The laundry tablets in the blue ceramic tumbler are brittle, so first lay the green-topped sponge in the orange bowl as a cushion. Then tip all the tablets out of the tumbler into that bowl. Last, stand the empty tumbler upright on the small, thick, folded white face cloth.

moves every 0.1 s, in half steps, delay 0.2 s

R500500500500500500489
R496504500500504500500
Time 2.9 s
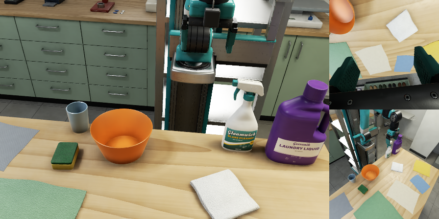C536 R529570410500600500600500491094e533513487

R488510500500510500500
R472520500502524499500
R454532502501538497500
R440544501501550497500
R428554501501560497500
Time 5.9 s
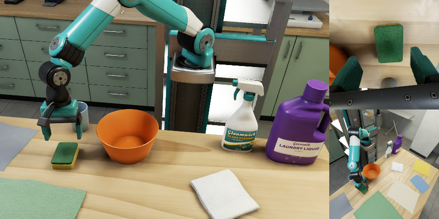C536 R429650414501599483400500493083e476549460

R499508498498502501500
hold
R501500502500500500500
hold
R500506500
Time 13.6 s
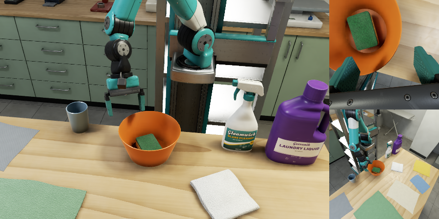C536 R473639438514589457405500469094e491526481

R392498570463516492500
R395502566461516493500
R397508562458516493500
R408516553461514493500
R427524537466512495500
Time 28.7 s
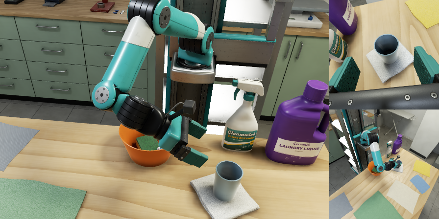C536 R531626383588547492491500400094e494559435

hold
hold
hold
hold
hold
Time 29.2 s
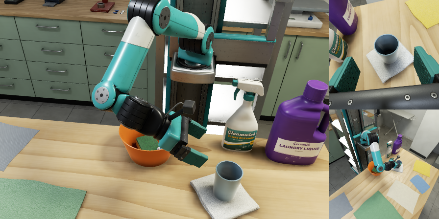C536 R531626383588547492491500400094e494559435

hold
hold
hold
hold
hold
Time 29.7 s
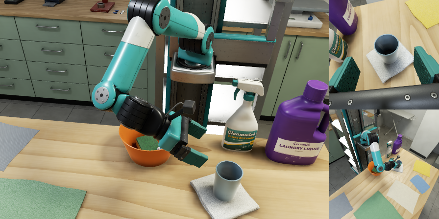C536 R531626383588547492491500400094e494559435

done
